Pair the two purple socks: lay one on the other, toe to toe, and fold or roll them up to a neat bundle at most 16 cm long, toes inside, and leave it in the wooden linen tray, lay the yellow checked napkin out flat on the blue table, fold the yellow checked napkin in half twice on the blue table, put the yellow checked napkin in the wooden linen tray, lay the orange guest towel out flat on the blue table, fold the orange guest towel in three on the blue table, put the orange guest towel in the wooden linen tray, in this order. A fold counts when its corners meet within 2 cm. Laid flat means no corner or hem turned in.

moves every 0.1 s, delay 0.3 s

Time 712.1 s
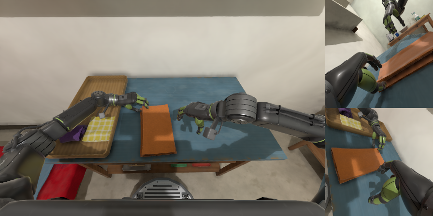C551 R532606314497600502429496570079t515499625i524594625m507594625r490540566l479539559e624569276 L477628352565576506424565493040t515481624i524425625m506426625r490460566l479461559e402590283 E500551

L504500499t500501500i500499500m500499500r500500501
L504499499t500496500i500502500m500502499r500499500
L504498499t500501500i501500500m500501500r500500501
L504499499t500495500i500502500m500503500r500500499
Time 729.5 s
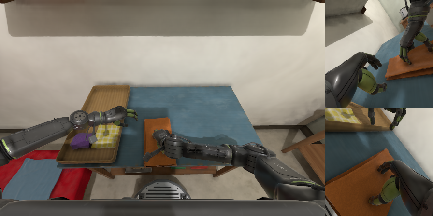C551 R501654310499600501458498591080t515499624i524594625m506594625r490540566l479539559e589609278 L463632333542588522422547459050t515486624i524421625m507421625r490460566l479461559e380576259 E500551

R504501487499502500500t501499500
R504501488t501499500e503501497
R504501490500501500500t501505501i500497501m500496500r500501499l500500499
R504501492500502500500t501512501i499494501m500493500r500500497l501500497
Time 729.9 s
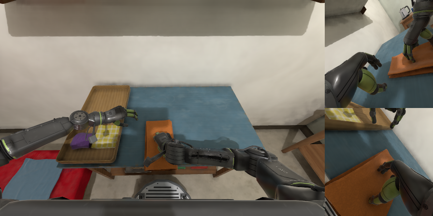C551 R502654306500600502459499591080t514499625i524594626m506594625r490540566l479539559e590610275 L463632333542588522422547459050t515486624i524421625m507421625r490460566l479461559e380576259 E500551

R504501493t501513501i499493501m500493500
R503501495t501510500r500500497
Rt501505500i500497500r500500497l500500497
Rt500500499i500499499
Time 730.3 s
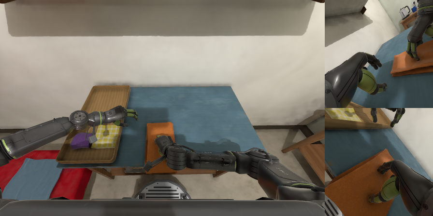C551 R503654302499600501461499592067t515507626i523590626m506590625r490540563l479539557e590610274 L463632333542588522422547459050t515486624i524421625m507421625r490460566l479461559e380576259 E500551

Rt500497499i500500499m500499500r500500497
Rt500497499r500501498l500501499
Ri500498500m500498500
Rr500501500l500501501
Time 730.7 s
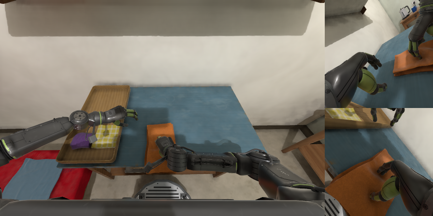C551 R503654302499600501461499592064t515509625i523588626m506588625r490540561l479539554e591610274 L463632333542588522422547459050t515486624i524421625m507421625r490460566l479461559e380576259 E500551

Rm500498500r500500502l500500502
R501498498r500500503 L501499498500499500500
R502493498501500500500t500499500l500500502 L501499495501498500500
R502487498r500500502l500500502 L502499492501497499500
R502484498501499500500t500499500r500500502 L503499490501497499500
R502486497503499502500 L504501487501496498500m500499500
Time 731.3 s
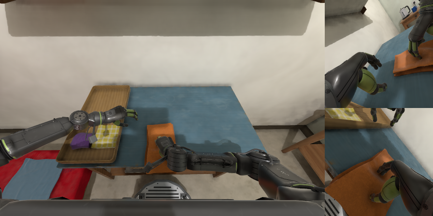C551 R504653301499600502461498592065t515507625i523587626m506587625r490541562l479540556e591610274 L463632332542588523423548458050t515486624i524421625m507421625r490460566l479461559e380576258 E500551

R503489495507498504500t500497500i500502500m500502500r500500502l500500501 L505502484502494497500
R505492492510497505500t500496500i500504500m500505500l500500502 L506503480503493496500t500501500i500499500m500498500
R508494489512497505500t500495500i500505500m500506500r500500502e519497487 L507503476504492495500
R510495486512497506500t500498500i500503500m500503500l501499502 L508504472504492495500t500502500i500498500
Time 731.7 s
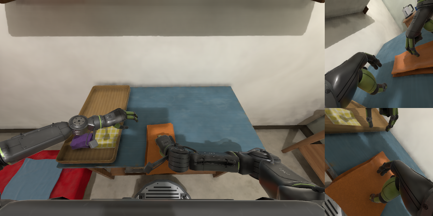C551 R504647300496600507460492591065t515506625i523587626m506587625r490541564l478540557e593610273 L464633327543586527427551454050t515486624i524421625m507421625r490460566l479461559e378576253 E500551

R511495484512497506500 L510506470504492496500
R511496483512497506500i500501500m500499500 L511507468504492496500m500499500
R511497481512497506500t501506500i500498500m500496500r500500499l500500499 L511506467504493495500
R512498481512497506500t500499500i500501500m500499500r500499500l500500499 L511507467504493495500t501501500i500499500
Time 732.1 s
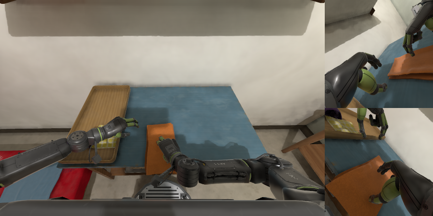C551 R508645296488596524457473586074t515502625i523591626m506592625r490541566l479539560e601609266 L467635317545581537437558449053t514487624i524419625m507419625r490460566l479461559e380585238 E500551

R511499482511497506500t500506500i500497500m500496500r500500499 L511507469503492495500
R510500483511497506500t500499500i500502500m500499500r500500501 L510508470504492496500i500499500m500499500
R510502483511499506500t500507500i500498500m500496500r500500499e512496482 L510508470505493496500t500501500i500499500
R509503483511501506500t500498500i500502500m500500499r500500501l500500501 L511509470505493496500i500499500
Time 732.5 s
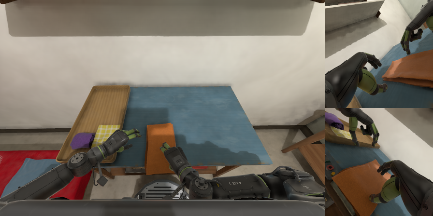C551 R512644289478589539457455578070t515504625i523591626m506589625r490540565l479539559e610607256 L472637304546575547448566446055t515488624i524418625m507418625r490460566l479461559e391597213 E500551

R508504482511501505500t500504500i500498500m500497500r499500500l500501500 L511509470506493496500
R508505481511501505500t500499499i500500499m500501500r500500501l500500501 L511509470506494496500t500501500i500499500m499499500
R508506481511502506500i500497499 L511510471506494495500e563491462
R507507482510502506500t500499500i500496500m500501500 L511511473505494495500t500501500i500499500m500499500
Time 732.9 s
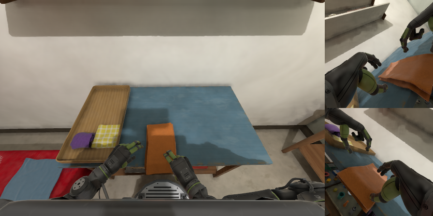C551 R515644282471579553461439569066t515507625i523591626m506586625r490540566l479539559e614605248 L476640291544568558458573447056t515489624i524417625m507418625r490460566l479461559e417602186 E500551

R506507484510501506500 L510511475505494495500
R505508486511501505500t500501500m500498500 L509511477506494496500t500501500i500499500m500499500
R504508489511501505500 L507511481506493496500e535494493
R502509491510501505500t500501500m500499500 L506512485505494496500e520498498
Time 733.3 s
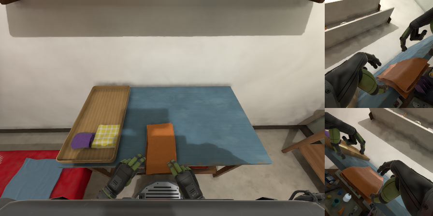C551 R518647275466569564468427561064t515507624i523587625m506587625r490540566l479539560e613607242 L480644280543561567466579449058t515490624i524417625m506417625r490460566l479461559e442598173 E500551

R501510495507502504500i500499500 L505513489504496496500e506503502
R501512497506502503500m500499500 L503515492504498497500e501506505
R500514498506502503500 L502517493504498498500e502509507
R500514498505501502500t500502500 L502516494504498498500e501509508
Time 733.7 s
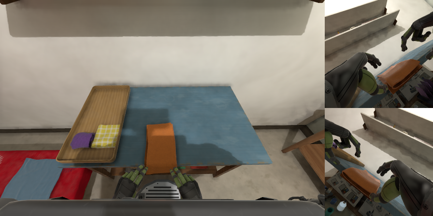C551 R519650270462555574475416549062t515509624i523586626m506585625r490540566l479539560e609610240 L482649273540552576476585454059t515490624i524416625m506416625r490460566l479461559e452597172 E500551

R501513499505502502500t500507500i500498500m500497500r500500498l500500498 L503514495504498498500e499509508
R501510499504502502500t500501500i501499500m500499500r499500500l500500499 L501510497503498498500
Rm500501500 L500505499
Rt500497500m500501500r500500501l500500501 L500501500500500500500
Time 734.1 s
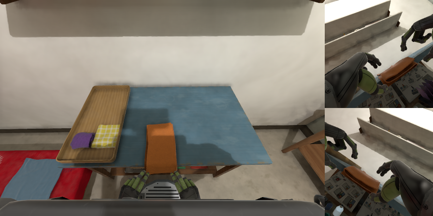C551 R520656269462547580479412542060t515510625i523585626m506584625r490540566l479539560e604614239 L484656269539546580480589459059t515490624i524416625m506416625r490460566l479461559e452601175 E500551

Rt500498500m500501500
hold
hold
R499500501
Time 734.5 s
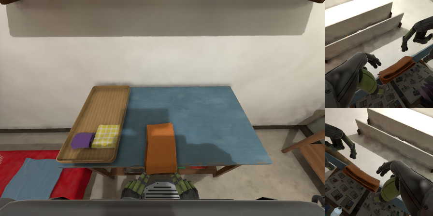C551 R520658269462544581481410540059t515510625i524584626m506584625r490540566l479539560e602615238 L484658269538543582482590461059t515490624i524416625m506416625r490460566l479461559e453602176 E500551

R498500502 L499500502
R498500503
L499500502
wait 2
R499500501t500498500i500501500m500501500 L500500501500501500500t500501500i500499500m500499500
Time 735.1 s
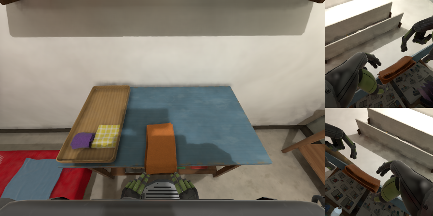C551 R520658270462544581481410540059t515510625i524584626m506584625r490540566l479539560e602616238 L484658269538543582482590460059t515490624i524416625m506416625r490460566l479461559e453602176 E500551

R497501504i500502500m500502500 L501502504500504500500t500502500i500498500m500498500
R495503508t500496500i500504500m500504500 L503504508500508500500t500504500i500496500m500496500e495509507
R494504511 L505505511500510500500
R494505512t500496500i500504500m500504500 L506505512500510500500t500505500i500496500m500496500
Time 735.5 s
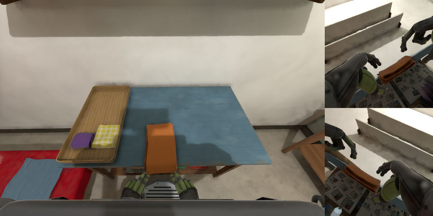C551 R519658270462544581481410540061t515508625i524585626m506585625r490540566l479539560e602616239 L484658270540543581481590461061t515491624i524415625m506415625r490460566l479461559e451603177 E500551

R493504513 L505503512500510500500m500497500
R493503513 L505502513499509500500
R493501514 L506502514499506500500
R494500515 L506500515
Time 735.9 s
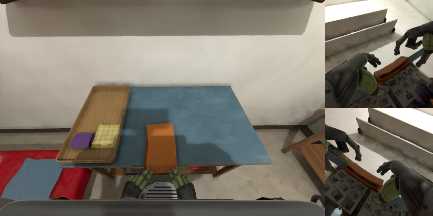C551 R517660275462544581481410540070t515504625i524589626m506590625r490540566l479539560e600617240 L487660274552543574475590465070t515496624i524410625m506411625r490460566l479461559e447608182 E500551

R494500516 L506499515
R495499515 L506499515
R496499512 L504500513
R497499509i499501500 L502500509t500499500
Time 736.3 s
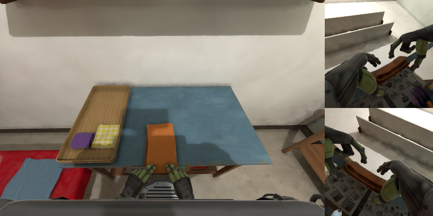C551 R514660282462544581481410540071t515504625i524590626m506590625r490540566l479539560e598618243 L491660280556544571473590466072t515497624i524410625m506410625r490460566l479461559e446612187 E500551

R498498504t500505500i499499500m500497500r500500499l500500499 L501498504t500494500i500503500m500503500r500500499l500500499
R499497501t500503500i500496500m500496500r499500500l501500500 L500496500t500496500i500504500m500504500r500500501l501500500
R500495498r499500500 L499495498t500494500r500500499
R501493497t500502500i500500499r500500501 L498494498t500498500i500503500m500504500r500500501l500500501
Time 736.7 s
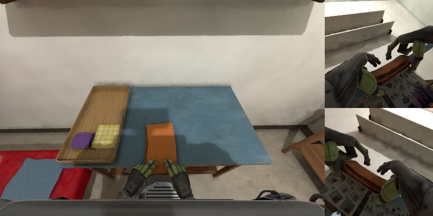C551 R513660284462544581481410540070t515505625i523590626m506590625r490540566l479539560e597618244 L492660283556544571473590465070t515495624i524411625m506410625r490460566l479461559e446613189 E500551

R501493497t501509500i500498500m500496500r500500498l500500499 L498493499t500494500i500503500r500500499l500499500e495496497
R501494498t500502500i500499500m500499500r501500500l500501500 L499494498t500497500i500504500m500504500r500500501l499500500
R501496499t500507499i500494500m500495499r500500498l500500499 L499495498t500494500r500500499l500500499
R500497498t500503500m500495500r500500501l500500501 L499496498t500497500i500504500m500504500r500500501l500501500
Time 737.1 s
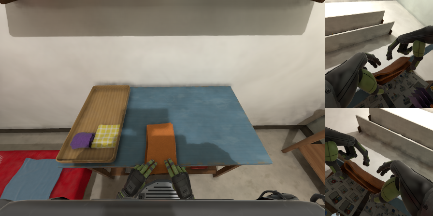C551 R513657283462544581481410540059t515511625i524586625m506585625r490540565l479539559e599617244 L491658282555544571473590465058t515489624i524416625m506416625r490460566l479461559e445612187 E500551

R500497498t500503500i500495500 L499497499t500497500i500502500m500502500r500500499l501500500
R500497498t500502500i500498500m500499500r500500501 L499497499t500491499i499505500m500505499r500500498l500499498
R500498499t500509499i500495500m500497499r500500498l500500498 L499498499t500499500i500501500m500501500r499500500l500499500
R500498499t500502500i500499500m500499500r500501500l501500500 L499498499t500493499i500505499m500505499r500500499l500500499
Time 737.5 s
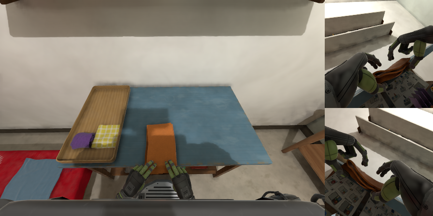C551 R513656282462544581481410540050t515515624i524581625m506580625r490540566l479539560e599617244 L491656281555544571473590465050t515485624i524420625m506419625r490460566l479461559e445611186 E500551

Rt500508499i500495500m500494500r500500499l500500499 Lt500502500i500502500m500502500r500500501l500501502
Rt500501500i500498500m500499500r500500501l500500501 Lt500495500i500503500m500502500l500500501
Rt500508499i500495500m500497500r500500499l500500499 Lt500503501i500500501r500500501l500500501
Rt500495501i500501500m500501501r500500501l500500501
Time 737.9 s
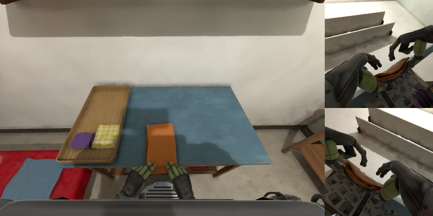C551 R513656281462544581481410540040t515521624i524577625m506576625r490540565l479539559e600617243 L490656281555544571473590465041t515480624i524424625m506424625r490460565l479461559e445610185 E500551

Ri500501500
Rm500501500
hold
hold
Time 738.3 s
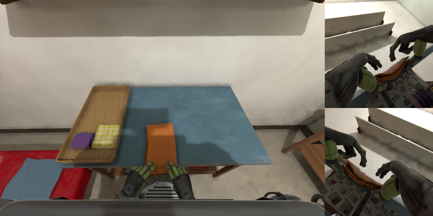C551 R513656281462544581481410540041t515520624i524576625m506576626r490540566l478539559e600617243 L490656281555544571473590465043t515482625i524424626m506424625r490460566l478461560e445610185 E500551

R501501501t500504500i500497500m500496500 L499501501t500496500i500504500m500503501
R501502500t500505499i500498500m500498500 L498502501t500496499i500503499m500501500
R501502499t500511498i500495499m500496499r500500498l501500498 L498502501t500489498i500506499m500504499r500500498l501500498
R501503499t500510500i500491500m500491500r499500500l501500500 L498503500t500495500i500506500m500510500r500500501l501500500
R502503499t500502500i500498500m500498500r500500499 L498503500i500504500m500511500r500500501
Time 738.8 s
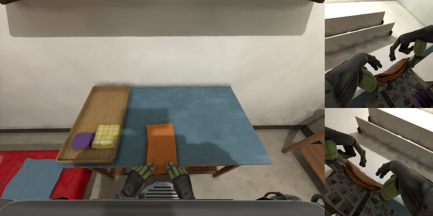C551 R514656281462544581481410540039t515520625i524574625m506574625r490540566l478539560e600617243 L490656281556544571473590465039t515480625i524426626m506425625r490460566l478461560e445610185 E500551

R502503499t500506499i499497500m500496499r500501498l500501498 L498503501t500494501i500509501m500511501l500500501
R501503500t499502500i500496500m500495500r500500501l500500501 L498503501t500497499i500503499m500500499
R501502500i500490500m500490500l500500501 L498502501t501488497i499507498m500503498r500500498l500500498
Rt500501501i501496500m500495501 Lt501481494i499510497m500508496r500500497
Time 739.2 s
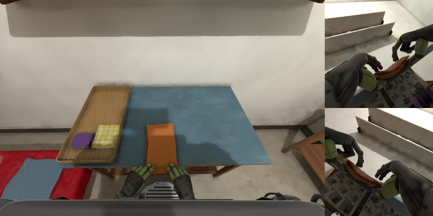C551 R515658281462544581481410540024t515529623i523569625m506569624r490541564l479540558e600617243 L489658281555544571473590465021t515472625i524435626m506437626r490460566l479461559e445611186 E500551

Rt500502500i500495500m500496500 L499500500t501481494i499510498l501500497
Rt500503500i500495500m500495500 Lt501487496r500500497
Rt500504500 Li499507498m500506498r500500497l501500497
Ri500495500m500495500 Lt501488496i499508498r500500497
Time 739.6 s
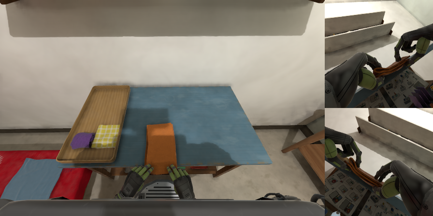C551 R515658280462544581481410540016t515531624i524562625m506562625r490540566l479539560e600617243 L489658281556544571473590466007t516462622i523440624m506440623r490460564l479461557e445611186 E500551

Rt500504500i500495500m500494500 Lt501487496m499507498r500500497l500500498
Rt500505500i500494500 L500500501t501487495i499509497r500499497l500500498
Rt500506500i500493500m500493499 Lt501486495m499508497l500500498
Rt500507500i499493499m500492499 Li498510497r500499498l500499498
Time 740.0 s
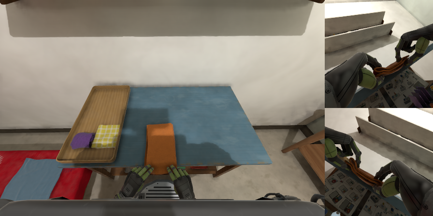C551 R515658280462544581481410540009t515533625i524557626m506557626r490540566l479539560e600617243 L489658280556544571473590465006t516462622i523440625m507440624r490460560l479461554e445611186 E500551

Rt500503499i499492498m500491498 Lm500508497r500499498
Rt500513496i498492497m499492496r500500499l500500499
Rt501522493i497489496m498489494r500500497l500500497 Lm500508497r499499499l500499499
Rt502529490i496487495m498487492l501500497 Lt501485495r499499499
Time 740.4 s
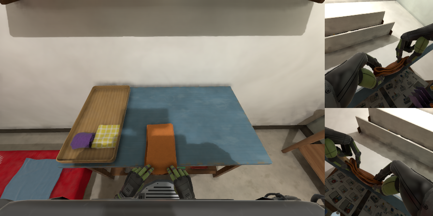C551 R515658280462544581481410540006t516532626i525553626m507554628r490540566l479539560e600617243 L489658280556544571473590465006t516462623i523441625m506441624r490459557l479460552e445611186 E500551

Rr500500497 Ll500499499
Rr500500497l501501497 Lm499508497r500498499
Lt501484494i499510496
R500499503r500500497 L499499502m499509496
